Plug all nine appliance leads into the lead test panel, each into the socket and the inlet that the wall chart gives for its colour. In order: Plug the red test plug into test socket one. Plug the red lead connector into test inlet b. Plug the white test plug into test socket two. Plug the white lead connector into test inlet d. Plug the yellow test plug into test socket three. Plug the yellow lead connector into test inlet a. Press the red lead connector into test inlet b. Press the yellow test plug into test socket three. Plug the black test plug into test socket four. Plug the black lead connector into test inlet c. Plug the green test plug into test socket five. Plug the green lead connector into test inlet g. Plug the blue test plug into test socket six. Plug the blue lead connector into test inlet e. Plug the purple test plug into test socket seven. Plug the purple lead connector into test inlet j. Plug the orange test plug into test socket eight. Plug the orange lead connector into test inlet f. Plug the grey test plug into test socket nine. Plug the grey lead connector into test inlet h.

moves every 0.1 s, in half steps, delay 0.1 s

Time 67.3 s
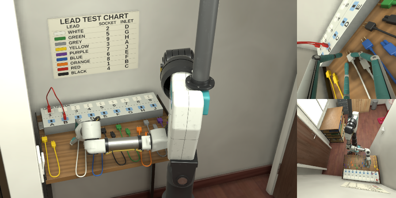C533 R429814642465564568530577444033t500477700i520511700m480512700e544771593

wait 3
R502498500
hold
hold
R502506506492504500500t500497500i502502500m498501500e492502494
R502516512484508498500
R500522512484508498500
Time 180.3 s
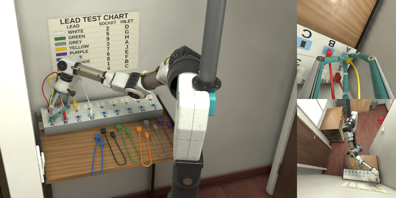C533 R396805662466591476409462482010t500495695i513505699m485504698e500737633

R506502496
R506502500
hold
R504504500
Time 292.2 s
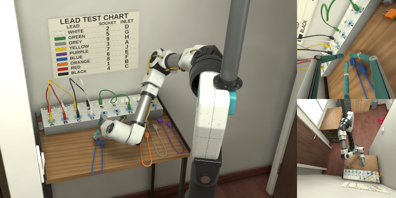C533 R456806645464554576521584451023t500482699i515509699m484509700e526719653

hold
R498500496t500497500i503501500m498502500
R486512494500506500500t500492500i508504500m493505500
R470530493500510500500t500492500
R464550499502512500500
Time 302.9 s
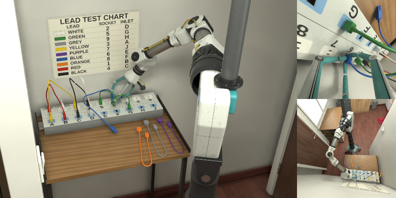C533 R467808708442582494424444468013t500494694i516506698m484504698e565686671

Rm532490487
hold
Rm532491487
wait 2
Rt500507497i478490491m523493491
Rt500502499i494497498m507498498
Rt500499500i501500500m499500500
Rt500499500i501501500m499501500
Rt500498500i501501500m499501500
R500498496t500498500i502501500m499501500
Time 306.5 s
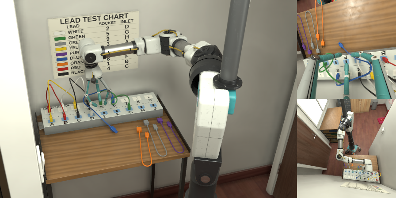C533 R455785663522598500411520541036t500475699i521512699m479512699e535700664

R545612445513528468500e451558457
R543594469e483540476
R532564487504506494500
R520534496
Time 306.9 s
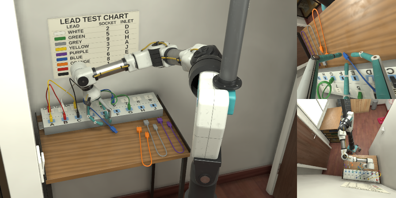C533 R463803654539592502423531556036t500475699i521512699m479512699e524711656

R508512498
hold
hold
hold
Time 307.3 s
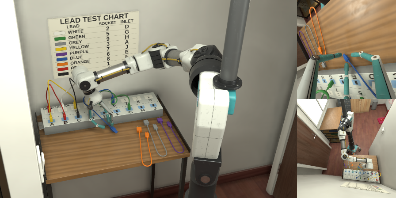C533 R464807654539592503424531556036t500475699i521512699m479512699e525712655

hold
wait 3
R518508512498498498500t500502500i499500500m501499500
R535520523494496496500t500506499i492496498m508495498
R539538533494496494500t500501500i499500500m501499500
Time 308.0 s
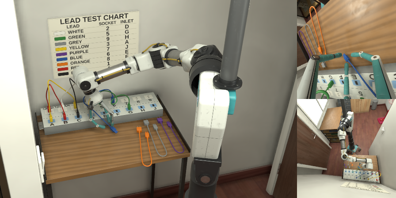C533 R465807655540592502423532556034t500476699i520512699m480512699e525712656

R533550533494496496500
R519548524t500498501
R508538512
R502518502500500500500
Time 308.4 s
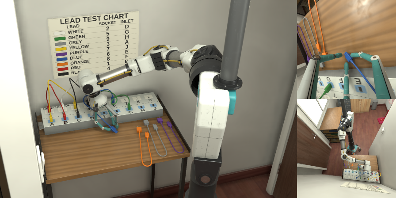C533 R470815660542591500423536553033t500477700i520512699m480511699e527715655

hold
R502500498
hold
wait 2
R506498500492494510500t500506500i496498501m505498501
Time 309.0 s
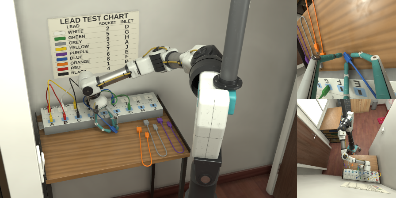C533 R470817661542591500423536553033t500477700i520512699m480511699e526716654

R508496500484490516500t500511500i492495501m509495501
R508496500484490516500t500504499i497498499m504498499
Rt500509497i489493496m512493495
R502494496t500513494i480489491m519490491
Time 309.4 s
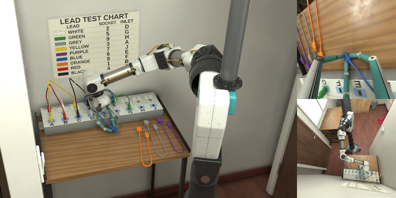C533 R471817661535593495418533547020t500485699i516509699m485507700e531714657

R504490494498500502500t500516494i476487490m523488490
R504478486500498506500i476489490m523490490
R503466476500492512500t500510496
R499450464501482528500t500509497m524491490
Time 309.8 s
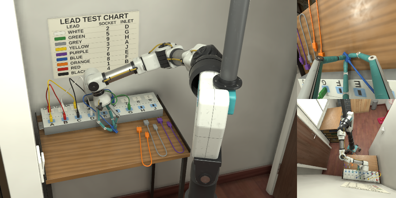C533 R471816660533594495417532546012t500492696i514506698m487504698e533713658

R497438454501470544500i476490490
R495438452501462554500
R497444454501458558500m524492490
R495456462499458560500
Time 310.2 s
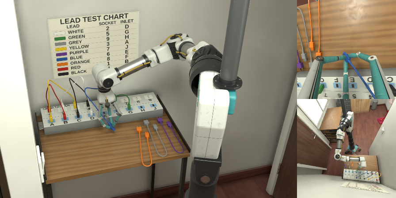C533 R468808654511599500406510531012t500492696i514506698m487504698e545705665

R493464470499458560500i475490490
R496470482499458562500
R496472494499456562500m525493490
R494476512499456562500
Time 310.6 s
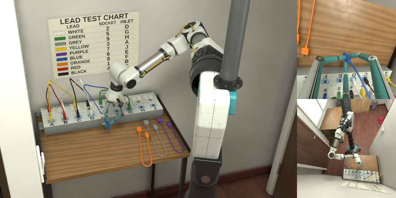C533 R465802650477597498403477508012t500492696i514506698m487504698e561693670

R493480530499458560500i475491490
R489486556499458560500
R488492576501462554500m526493490
R492496572501472540500t500508498
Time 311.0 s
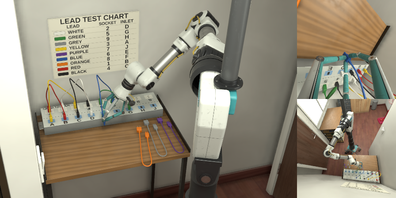C533 R461798655447584489417446486012t500493696i514506698m487504698e570681671

R495498554501484524500t500507498i474491490m526494490
R499498534
R499500526500498506500
R501500524500498504500i474491489
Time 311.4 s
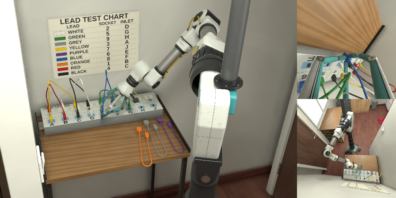C533 R459798664437576483427435478012t500493696i514506698m487505698e572680671

R501500526500498504500
R503500524i474492489m527495489
R503500524500496502500
R501498524i473492489m527495490
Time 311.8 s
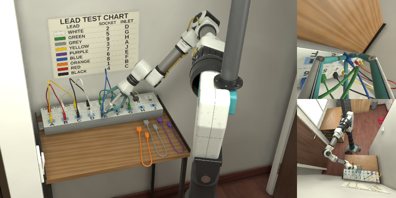C533 R458798668436575482429434478011t500493696i514506698m487505698e571681671

R501500526500496504500m526495490
R501498540t500506498
R503500556t500511495i476488490m524489490
R507500562
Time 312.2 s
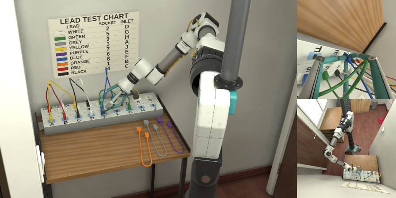C533 R457799674435574481430433476011t500493696i514506698m487505698e571683671

R511502554t500511496
R511500534
R508498516
hold
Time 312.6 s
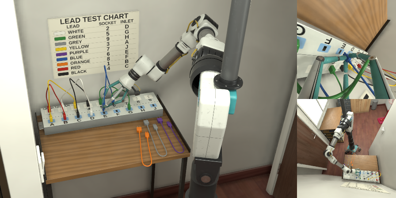C533 R458799683435574481430432476011t500494696i514506698m487504698e570685671

hold
hold
hold
hold
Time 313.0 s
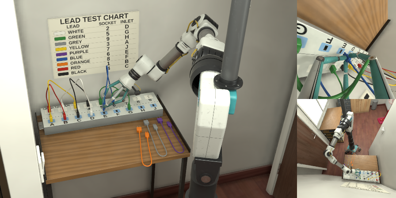C533 R459799683435574481430432476011t500494696i514506698m487504698e570685671

R500502498504498494500
R498506498510494488500
R496512498514492482500
R496514496516492482500
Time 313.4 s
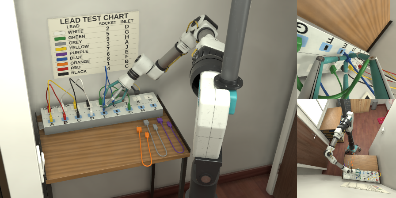C533 R458800683438577483428436473011t500494696i514506698m487504698e570686671

R498512498512494486500
R502508496
R502504496
R502504496
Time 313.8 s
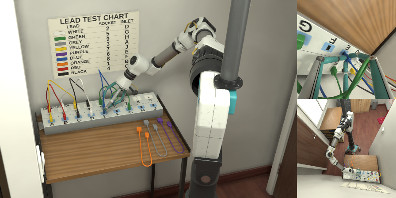C533 R458803683444582486425443467011t500494696i514506698m487504698e568688671

R500504498
R500506496
R500506498
R502506498
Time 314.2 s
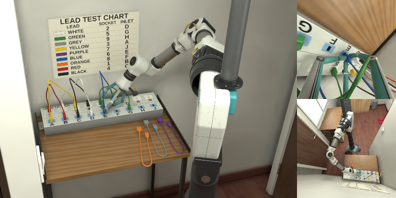C533 R458804683445582486425443467011t500494696i514506698m487504698e567689671

hold
hold
hold
hold
R502506496t500513495i472485488m528487488
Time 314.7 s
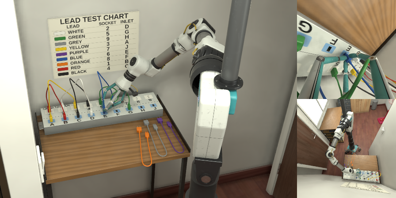C533 R458805683444582486425443467010t500494696i514507698m487504698e567689671

R500512496t500517493i468482485m533485485
R500516496i467482484m533484484
R500518496t500517493m534484484
R502520494
